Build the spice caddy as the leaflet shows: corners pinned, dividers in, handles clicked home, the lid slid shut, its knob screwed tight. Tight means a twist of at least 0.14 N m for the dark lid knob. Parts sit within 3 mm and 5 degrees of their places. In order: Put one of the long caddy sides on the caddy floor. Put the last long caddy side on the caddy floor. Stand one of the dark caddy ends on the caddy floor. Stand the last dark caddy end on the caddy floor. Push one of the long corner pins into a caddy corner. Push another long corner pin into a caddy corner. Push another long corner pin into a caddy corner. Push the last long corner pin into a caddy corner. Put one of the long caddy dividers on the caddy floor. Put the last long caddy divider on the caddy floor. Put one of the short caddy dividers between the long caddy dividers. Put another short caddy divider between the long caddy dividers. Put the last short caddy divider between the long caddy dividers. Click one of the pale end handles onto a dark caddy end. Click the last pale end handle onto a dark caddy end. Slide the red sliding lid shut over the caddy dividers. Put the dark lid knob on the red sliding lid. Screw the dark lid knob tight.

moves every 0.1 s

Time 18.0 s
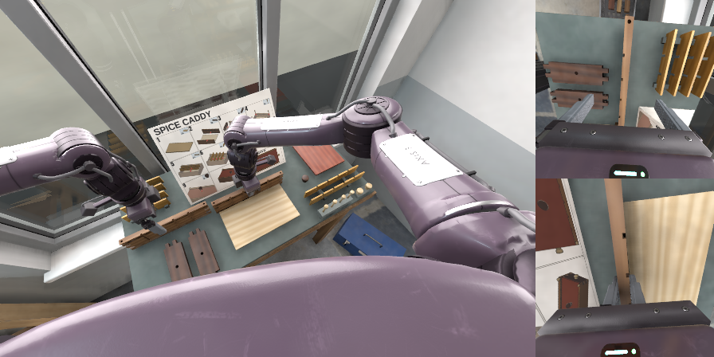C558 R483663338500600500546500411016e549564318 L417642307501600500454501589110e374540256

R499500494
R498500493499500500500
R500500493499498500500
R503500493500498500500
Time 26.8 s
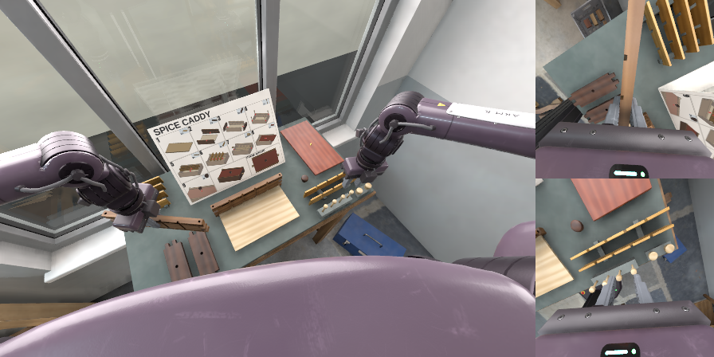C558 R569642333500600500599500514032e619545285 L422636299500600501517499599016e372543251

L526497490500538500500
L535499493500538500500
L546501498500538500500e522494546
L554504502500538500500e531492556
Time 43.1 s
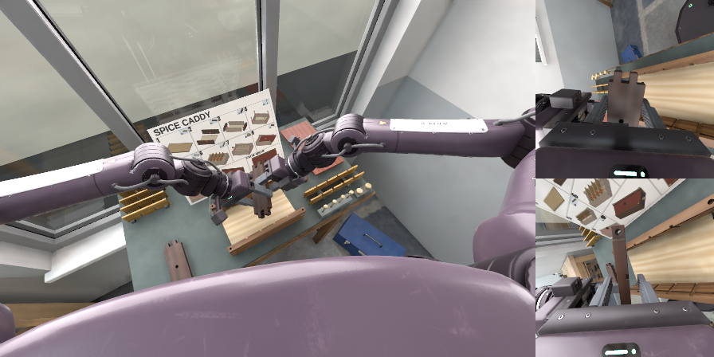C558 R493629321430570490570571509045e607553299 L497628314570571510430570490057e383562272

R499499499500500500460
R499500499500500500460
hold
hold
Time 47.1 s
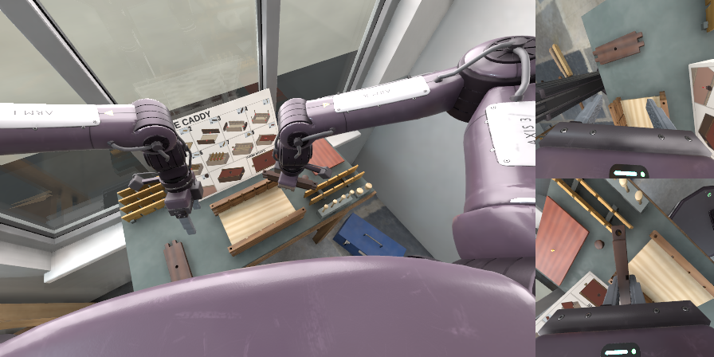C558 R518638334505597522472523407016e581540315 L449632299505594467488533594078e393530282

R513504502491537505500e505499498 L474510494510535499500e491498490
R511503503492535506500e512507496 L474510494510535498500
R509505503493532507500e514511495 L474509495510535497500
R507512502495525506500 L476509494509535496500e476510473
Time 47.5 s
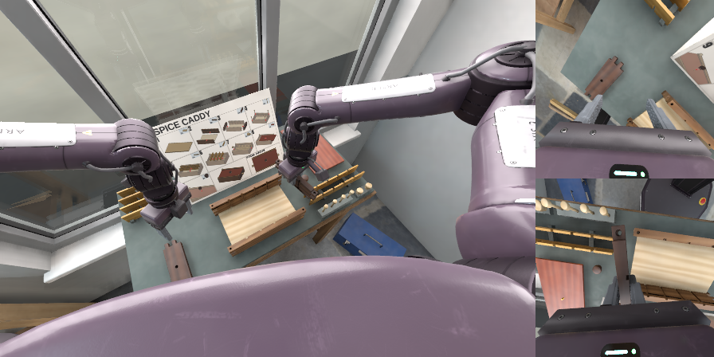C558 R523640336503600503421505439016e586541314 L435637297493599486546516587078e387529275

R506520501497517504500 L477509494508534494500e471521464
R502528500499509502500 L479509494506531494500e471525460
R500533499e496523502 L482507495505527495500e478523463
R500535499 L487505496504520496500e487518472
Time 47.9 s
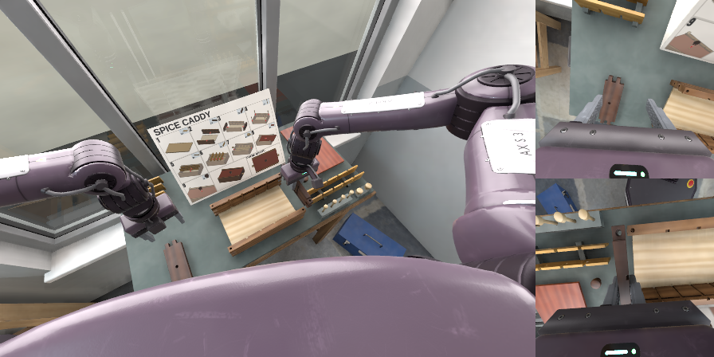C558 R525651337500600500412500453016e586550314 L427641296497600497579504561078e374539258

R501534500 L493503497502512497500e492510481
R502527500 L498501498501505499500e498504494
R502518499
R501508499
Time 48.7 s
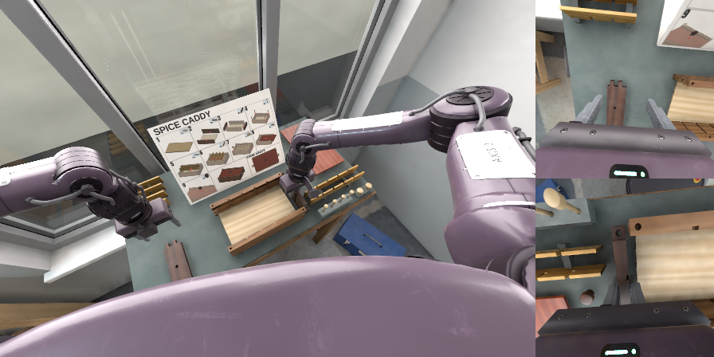C558 R525665337500600500412500452016e584557314 L424642295500600500588500547078e372542252

hold
L501499500
R502499499 L502499500
hold
L501499499
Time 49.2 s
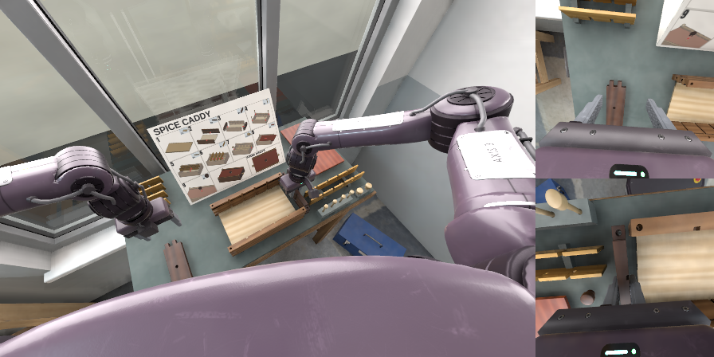C558 R525665337500600500412500452016e584557314 L424642295500600500588500547078e373542253

hold
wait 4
R500502499500501500500
R499505499500503500500
R498503498500504500500
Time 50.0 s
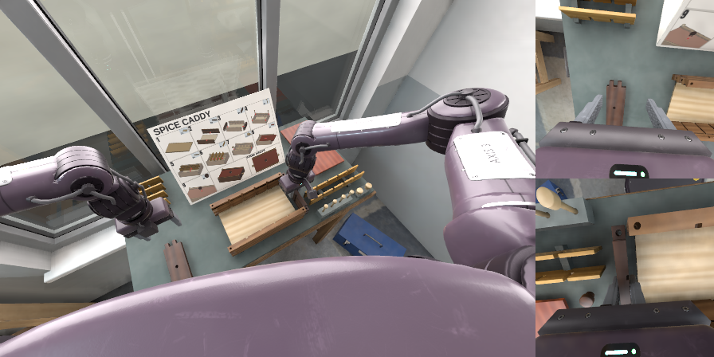C558 R525667337500600500411500455016e583557314 L424642295500600500588500547078e372542253

R497500497500504500500
R498500496500504500500
R499500495500504501500
R500500494500501501500
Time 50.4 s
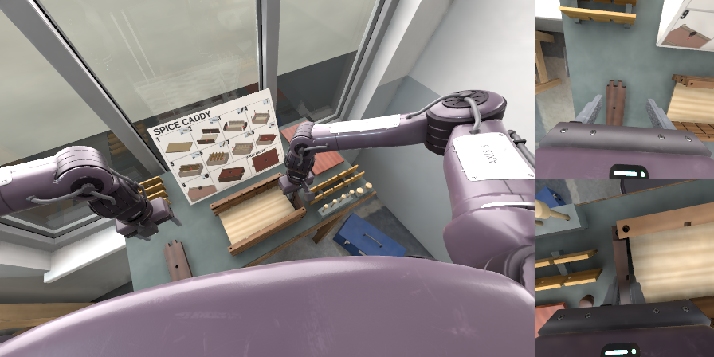C558 R524667335500600500408500460016e583558314 L424642295500600500588500547078e373542253

R500500494500498500500
R499500496500496500500
R497500496500495500500
R495500496500496500500
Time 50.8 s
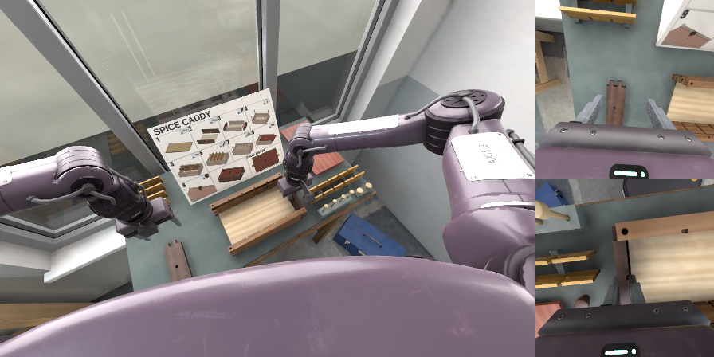C558 R523667334500600500411500454016e583558314 L424642295500600500588500547078e372542253

R493500496500497501500
R493500496
R494500497
R496500498
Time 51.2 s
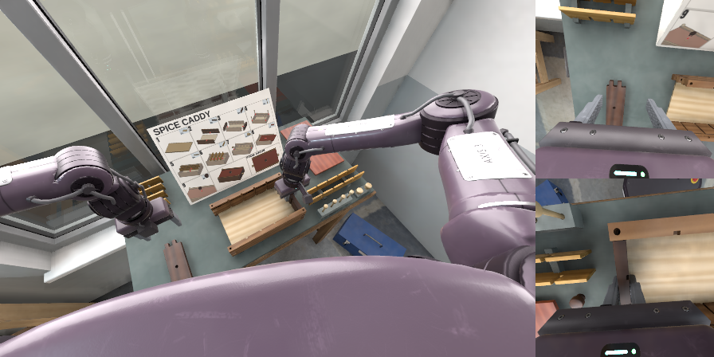C558 R520667333500600500412500453016e581559315 L424642295500600500588500547078e372542253

R496500498
hold
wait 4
R500499499500500500500
hold
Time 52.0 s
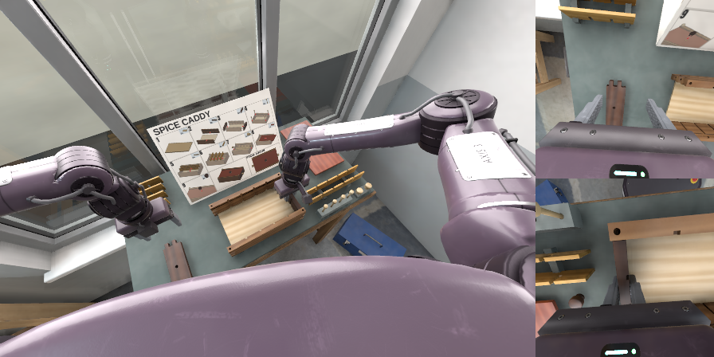C558 R520667333500600500412500453016e581559315 L424642295500600500588500547078e372542253

hold
hold
R500499499
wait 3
R501499499500500500516
hold
hold
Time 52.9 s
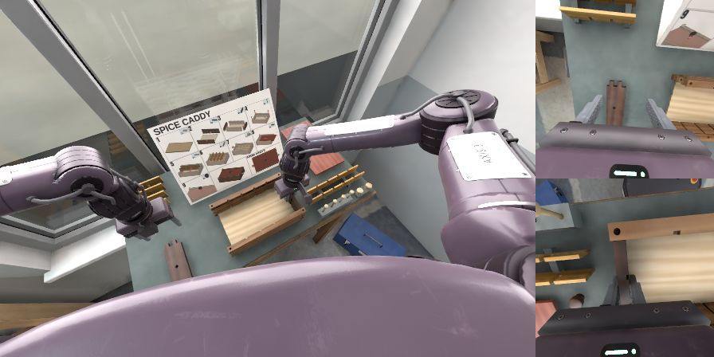C558 R521667333500600500412500453024e581559315 L424642295500600500588500547078e372542253

hold
hold
hold
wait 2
R499491499 L501507495500500500504
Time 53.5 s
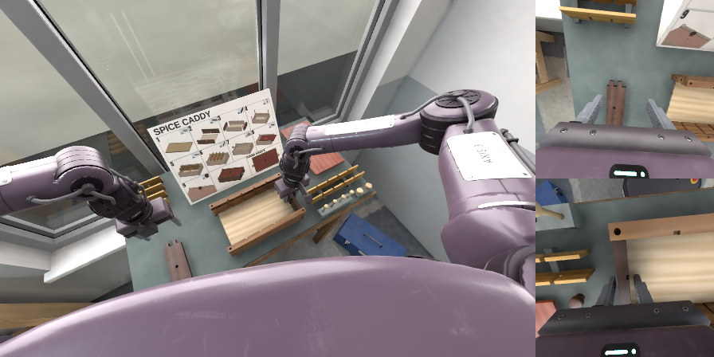C558 R521666333501600500412500453032e581559315 L424642295500600500588500547078e372542253

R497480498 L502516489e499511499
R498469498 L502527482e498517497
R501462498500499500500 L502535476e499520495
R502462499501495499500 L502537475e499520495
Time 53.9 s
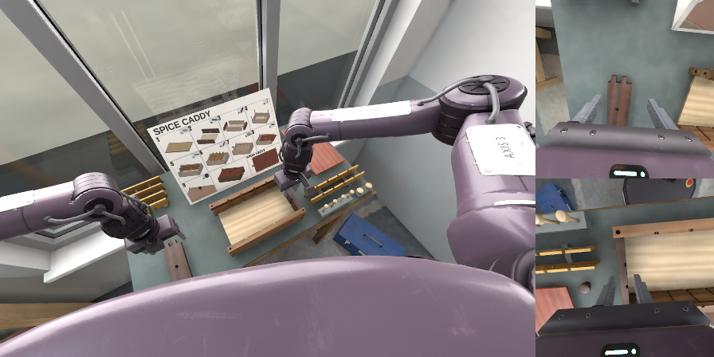C558 R520654333500600501412500452032e584552315 L425653288500600500588500547082e372548251

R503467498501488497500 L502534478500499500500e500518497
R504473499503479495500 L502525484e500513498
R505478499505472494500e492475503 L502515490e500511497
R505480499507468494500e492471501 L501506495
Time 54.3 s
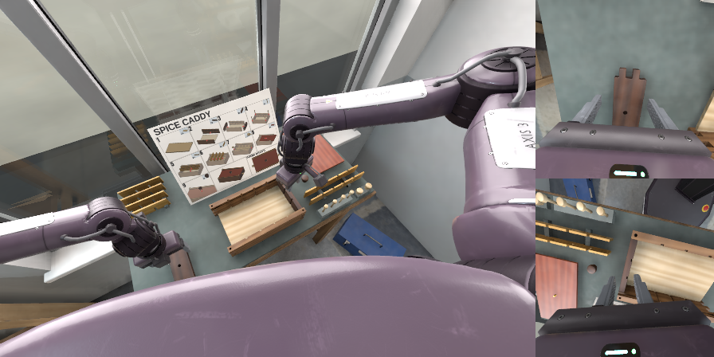C558 R521641333506599508435510424032e583543315 L426666281500600499588500548082e372555249

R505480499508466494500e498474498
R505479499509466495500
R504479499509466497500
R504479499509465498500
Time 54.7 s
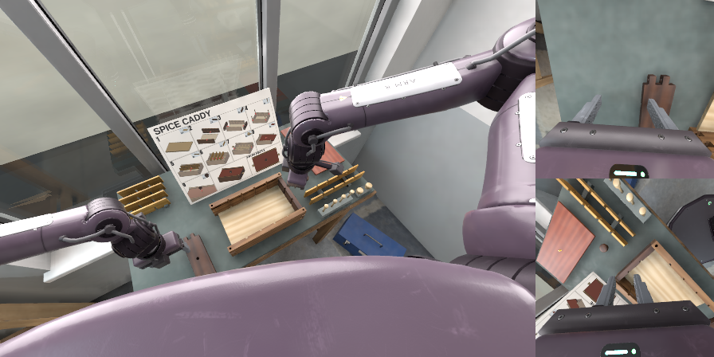C558 R523631333504597525484525405032e586533313 L426665281501600500588500548082e372555248

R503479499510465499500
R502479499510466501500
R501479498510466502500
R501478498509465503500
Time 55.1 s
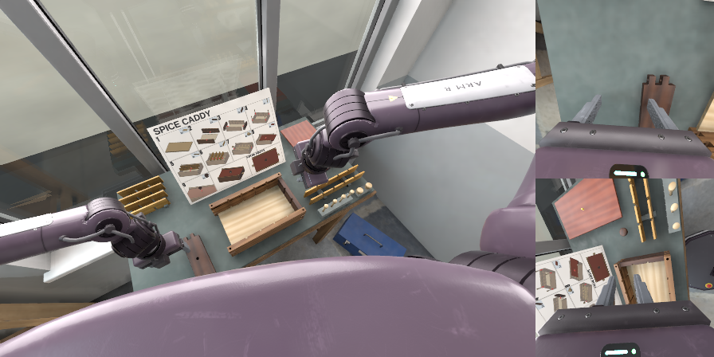C558 R523621332485592537533540415032e600531304 L426665281501600500588500548082e371555248

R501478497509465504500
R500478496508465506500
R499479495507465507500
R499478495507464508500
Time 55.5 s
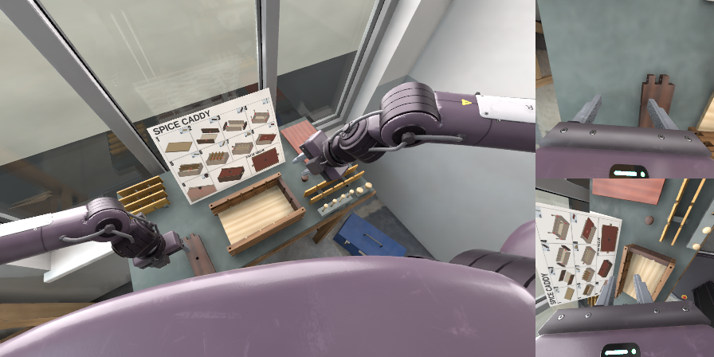C558 R523613331461586534564551443032e618537284 L425665281501600500588500548082e371555249

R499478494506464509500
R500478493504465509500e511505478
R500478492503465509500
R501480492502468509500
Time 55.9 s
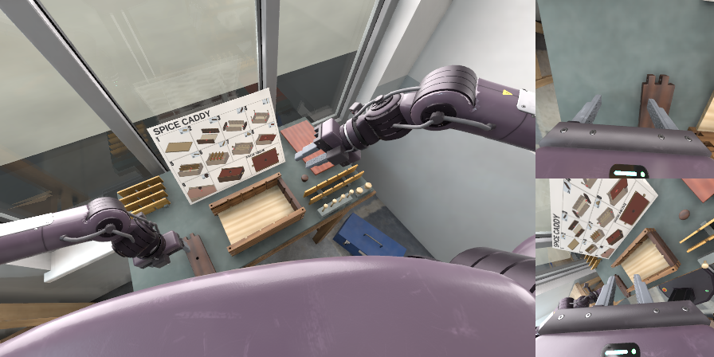C558 R522603329437577511576564486032e624541273 L425665281500600500588500548082e371555249

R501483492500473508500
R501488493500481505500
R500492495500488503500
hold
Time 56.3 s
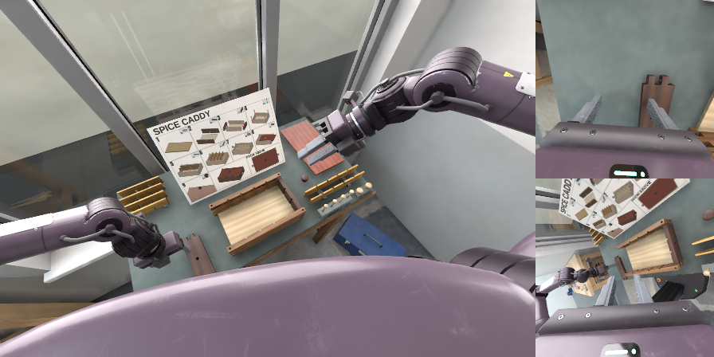C558 R523598326430571490570571510032e623540275 L425665281500600500588500548082e371555249

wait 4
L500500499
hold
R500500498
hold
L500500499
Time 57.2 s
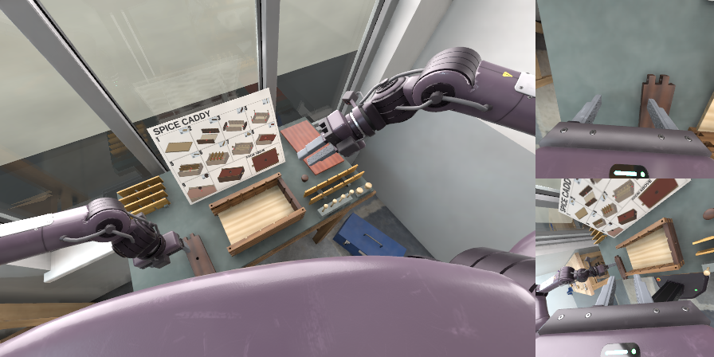C558 R523598326430571490570571510032e623539276 L425666281500600500588500548082e371555249

hold
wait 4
L501492499
L503486500
R500499499 L510490504500498500500
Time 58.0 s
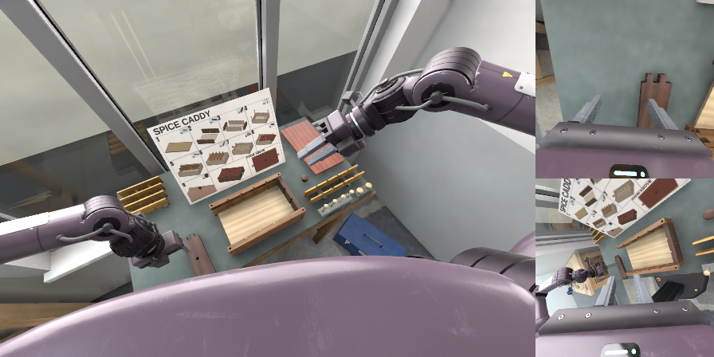C558 R523598326430571490570571510032e623539276 L426662281501600500588500548082e371554248

L519498508500497500500
L525505511500497500500
L527509512500497501500
L522508509500497501500
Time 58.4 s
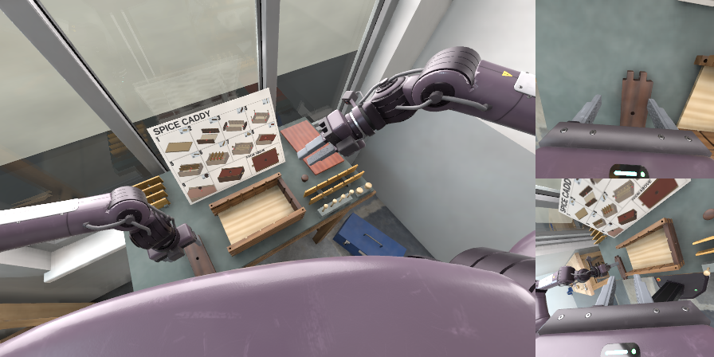C558 R523598326430571490570571510032e623539276 L434663285501600500586500552082e376558261

L514504505
L506502501
hold
hold
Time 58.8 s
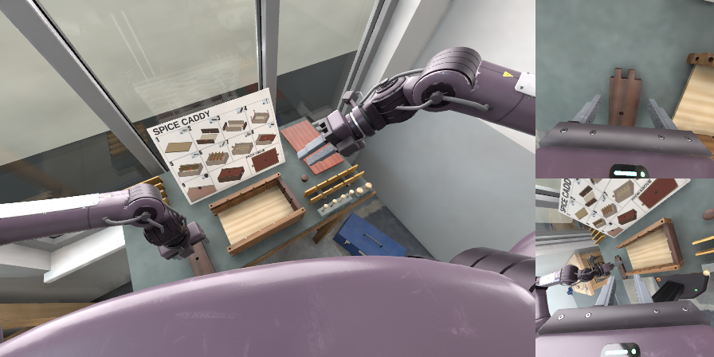C558 R523598326430571490570571510032e623539276 L440666287500600500585500553082e379560266

L500499499
hold
hold
hold
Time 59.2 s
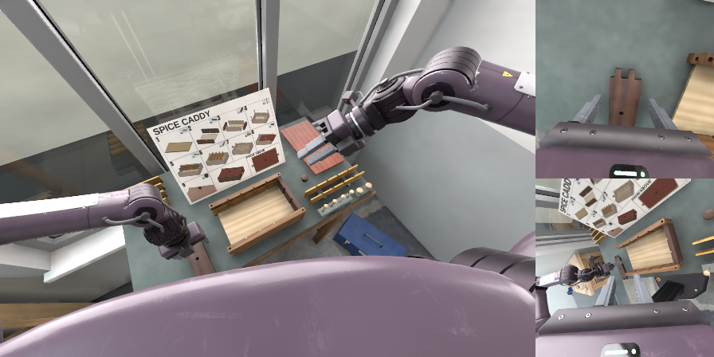C558 R523598326430571490570571510032e623539276 L440665287500600500585500553082e379560266

hold
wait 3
L499500499
L498500499
hold
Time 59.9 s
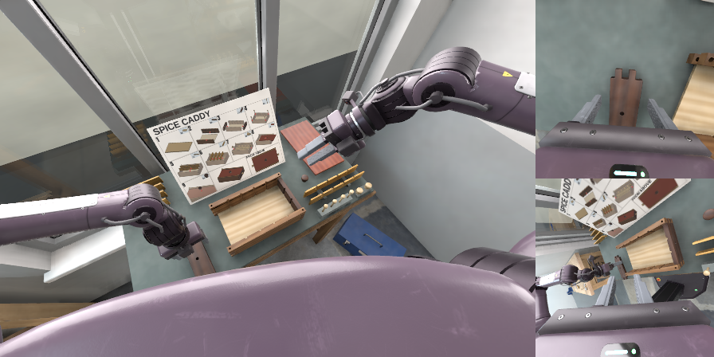C558 R523598326430571490570571510032e623539276 L439665287500600500585500553082e378560265

hold
hold
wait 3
L500506499
L500512499e503503505
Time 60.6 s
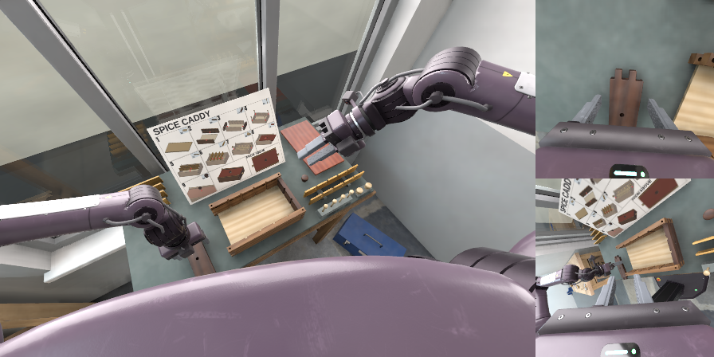C558 R523598326430571490570571510032e623539276 L439668287500600499585500553082e379560266

L499512499
L500509500501499500500
L500505498
L500501498
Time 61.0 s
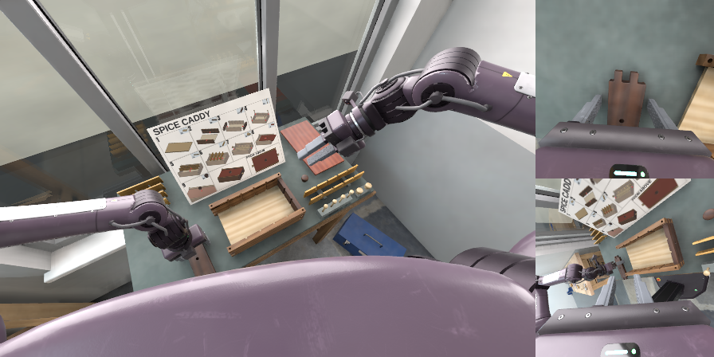C558 R523598326430571490570571510032e623539276 L439671287500600500584500554082e380562266

hold
L500500499500500500460
L500500499500500500460
L500499499500500500460
hold
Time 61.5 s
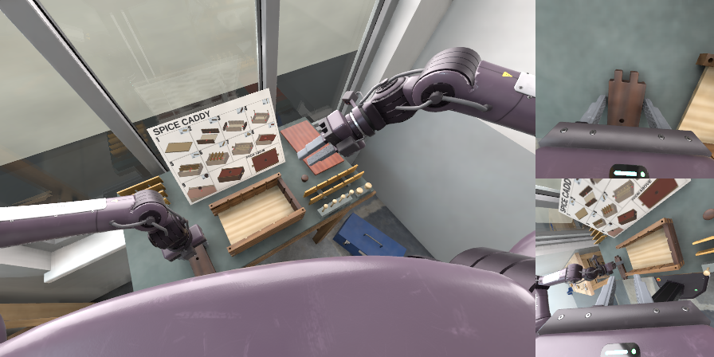C558 R523598326430571490570571510032e623539276 L440671287500600500584500554060e380562266

L499499499500500500460
L499500499500500500490
L500500499500500500490
L500500499500500500490
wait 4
L500491499
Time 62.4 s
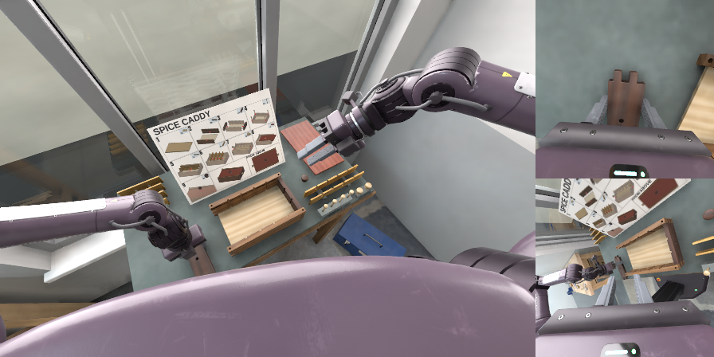C558 R523598326430571490570571510032e623539276 L439671287500600500584500554057e379562266

R499500498500499500513 L500480499
R494505498500500500500 L502470501500496501500
R489511497 L505464502499491502500
R481519496 L510465504496483504500e511487522
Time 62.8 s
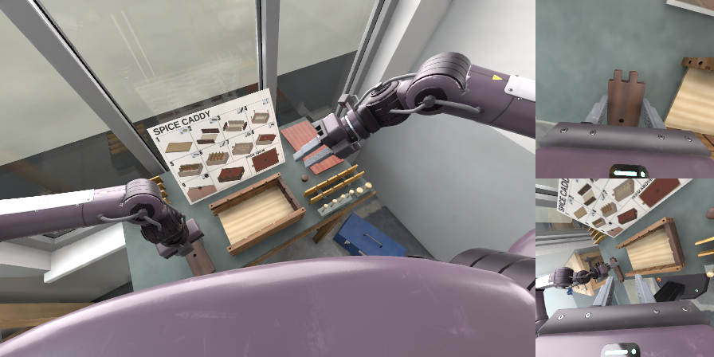C558 R520601326430571490570571510044e622539278 L441659288499600500580501560057e379557266

R475525495 L516468507494474505500e522485535
R474526495 L521469509492469506500e529475542
R476524496 L522470508491467505500
R482517496 L523471507491465504500
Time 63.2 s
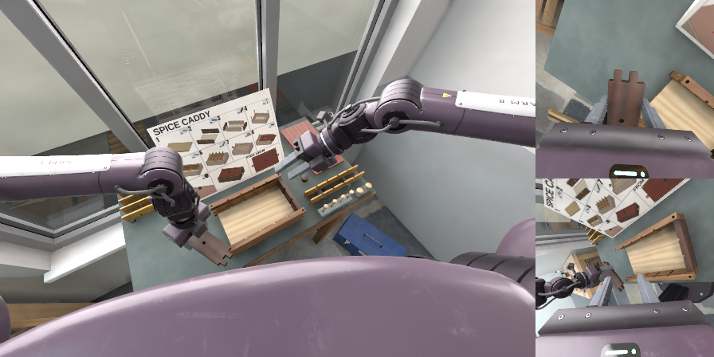C558 R509612324430571489570570510045e616539287 L449645291494599487546515588057e389549280

R489510496 L524474506490465503500e528459524
R494503497 L524477507490466502500e526455520
L524478509490466501500e514482509
L525482508490465499500e508494504
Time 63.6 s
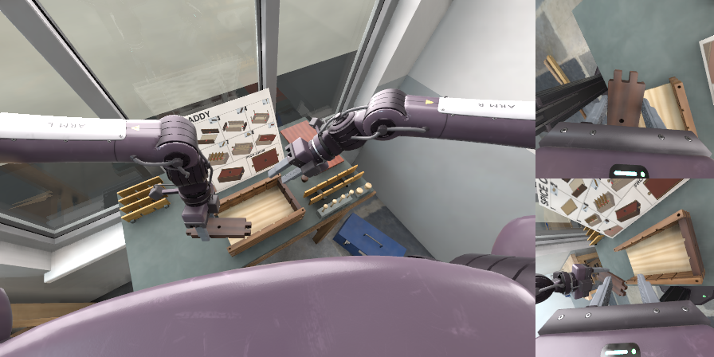C558 R506615323430571490570571510045e614540290 L460635295502595470494530595057e397537288

L525485510490465498500e501498501
L525487510491466496500e494508497
L526487510492466494500e490513493
L527489511492466493500e484521491
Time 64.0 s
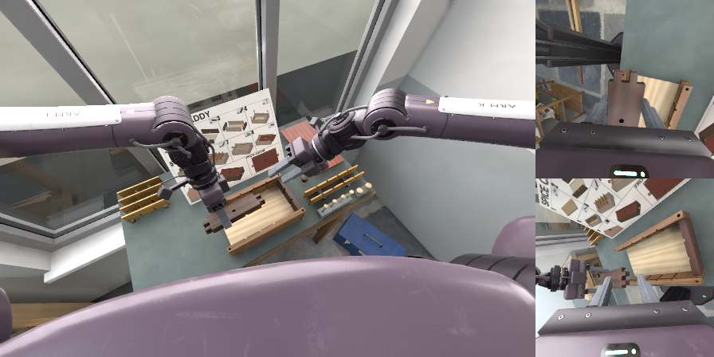C558 R506615323430571490570571510045e615540290 L472629300525590463450544574057e396539286

R500500498 L527491511493465493500
L526494512494465492500
L526497514495466491500
L526500515496466490500
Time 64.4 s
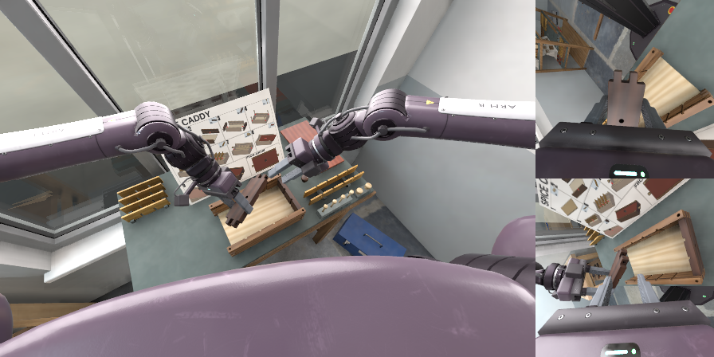C558 R506615323430571490570571510045e615540290 L482626305549583473427556540057e388550280

L525502515498466490500
L523503513499469491500e490521484
L519502512500473492500e494517488
L513501509501481494500e496511492
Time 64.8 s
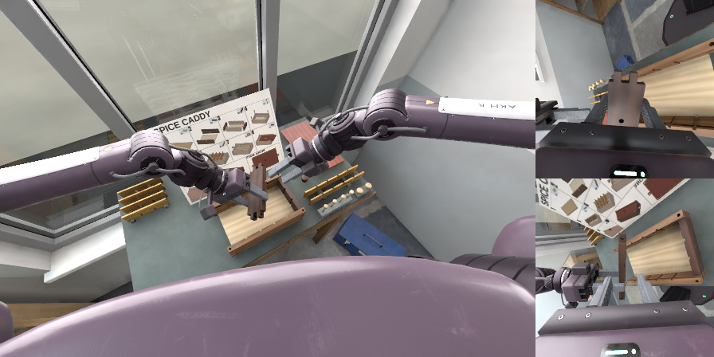C558 R506615323430571490570571510045e615540290 L493627312567574499426567500057e384559274

L508500505501489496500
L504500501501495498500
L501500499501498500500
hold
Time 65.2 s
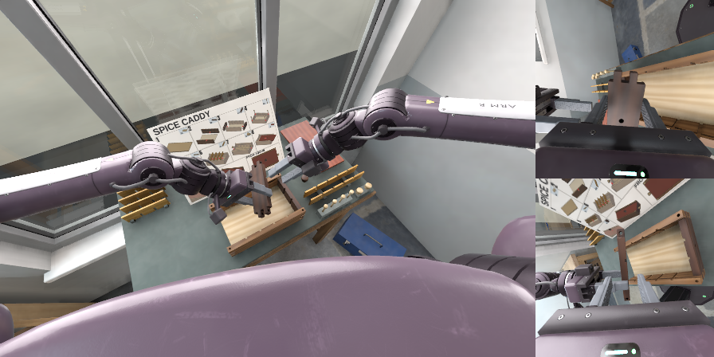C558 R506615323430571490570571510045e615540290 L496628314570571510430571489057e383561272

hold
hold
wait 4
R491507498
R483516496
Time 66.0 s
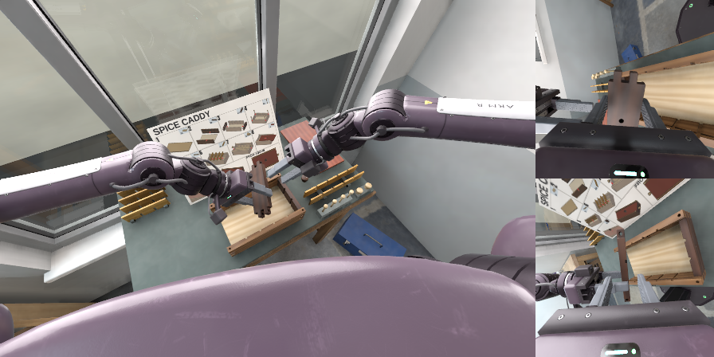C558 R505616323430571490570571510045e614540291 L496628314570571510430570489057e383561272

R477522496
R475524496500500501500e478505524
R478520496500499501500e480505521 L499499499
R485514497
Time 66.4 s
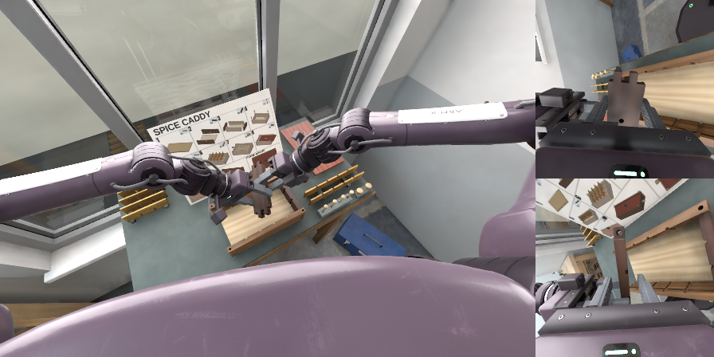C558 R495627322430570489570571510045e606543300 L496628314570571510430571489057e384561272

R493507497
hold
hold
R500499499500500500460
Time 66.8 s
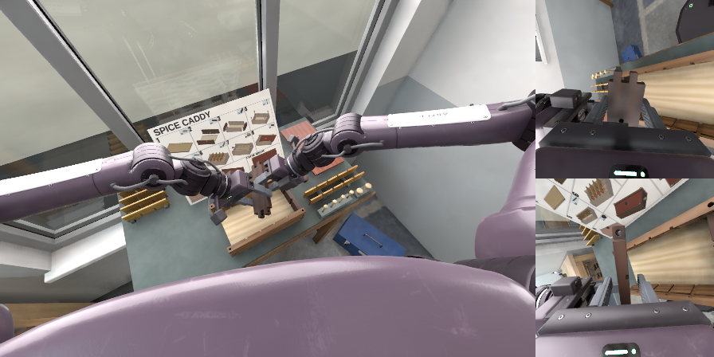C558 R493629321430570489569571510045e604545302 L496628314570571510430571489057e383561272

R500499500500500500460
R500499499500500500460
R500500499500500500460
hold
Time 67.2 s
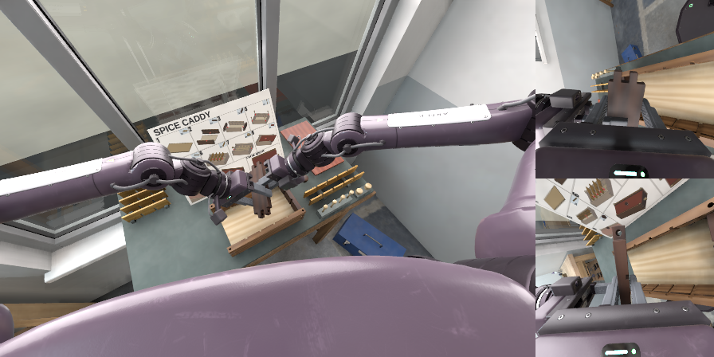C558 R493629322430570489569571510016e604545302 L496628314570571510430570489057e383561272

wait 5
L500499499500500500521
hold
hold
hold
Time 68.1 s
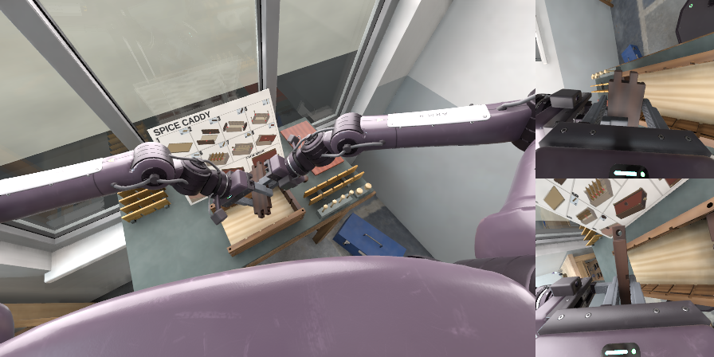C558 R493629322430570489570571510016e604545302 L496628314570571510430570489070e383561272

hold
hold
hold
hold
L494494498
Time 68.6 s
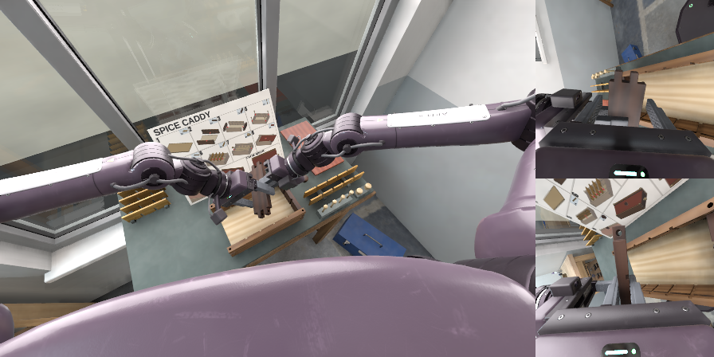C558 R493629322430570489570571510016e604545302 L496628314570571510430570489078e383561272

L488487497
L482481495
L478478495
L482482496
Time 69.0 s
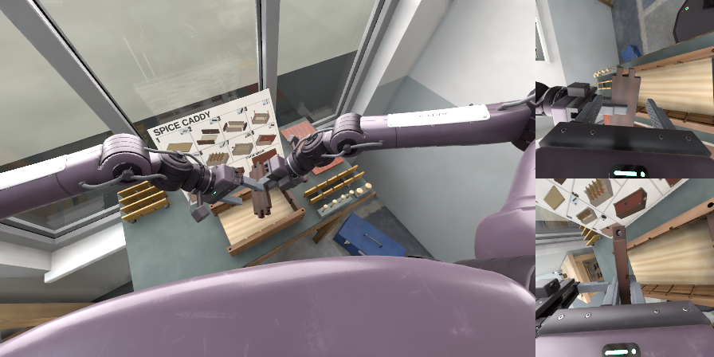C558 R493629322430570489569571510016e604545302 L488620313570571510430570489078e378557266

L487489497500501500500
L486497498500504502500
R499499498 L479503498499507505500
R493499494501498495500 L464509498499512508500
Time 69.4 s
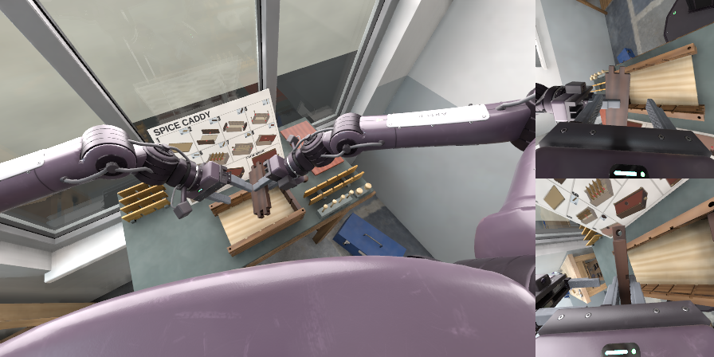C558 R492629322430570489570571510016e604545302 L481619312568573506427568493078e376554262

R485500488502495490500 L451513497500517511500
R472502480504492483500 L442515497501520513500
R463505474506490477500 L438515498501521514500e502484507
R460509472508489475500e413489532 L438515498502521513500
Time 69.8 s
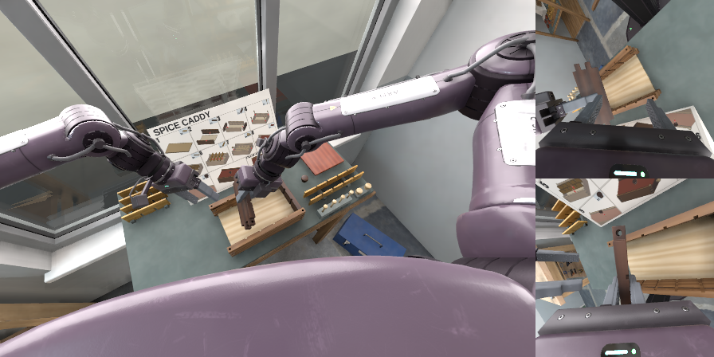C558 R479631312455588486585547525016e583538314 L454626312550586488416551520078e375549261

R460511473509489475500e407507522 L441514498504521513500
R462514473509490476500e404519510 L444513498505520513500
R465517474509490478500e405516496 L446512499505519512500e501488503
R471522478508491482500e417514486 L444513500506520512500e501487501
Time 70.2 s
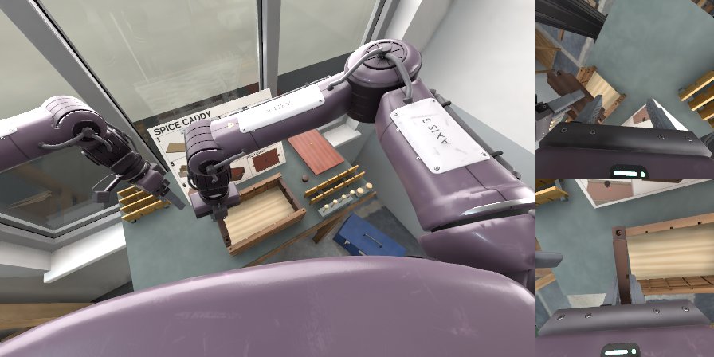C558 R463638302491599494590511543016e542543319 L429631312530594483419535548078e376544261

R480528484507494488500 L441514501508521512500e498491496
R490533490504496493500 L439514502509522512500
R497534497502498498500 L439514503510522512500
R501534499 L443513503510521510500
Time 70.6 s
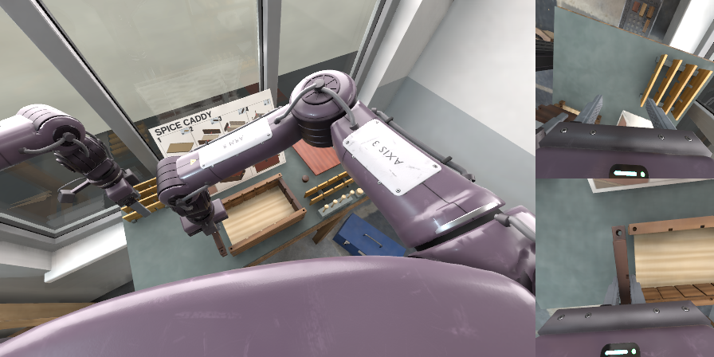C558 R459654299501600500588500547016e523550313 L402639314510599490436514576078e375542256

R502534500 L448511503510519508500
R501529499e498527496 L458509502508515507500
R501521498e501525497 L472506500505509505500
R502512499 L486503500503505503500
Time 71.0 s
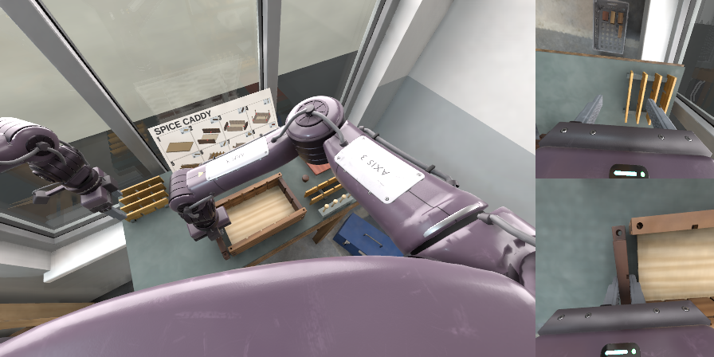C558 R459665299500600499588500547016e523560312 L386642314501600499452501587078e372544249

R502504500
hold
hold
hold
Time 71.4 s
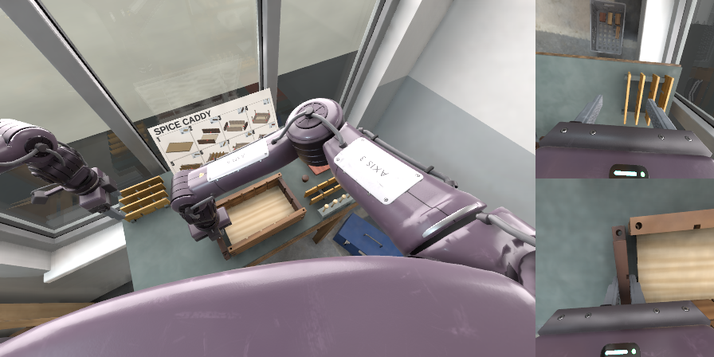C558 R459665299500600500588500547016e523561312 L385642315500600500452500588078e372544248

hold
hold
R501498499 L503498499
R502497499
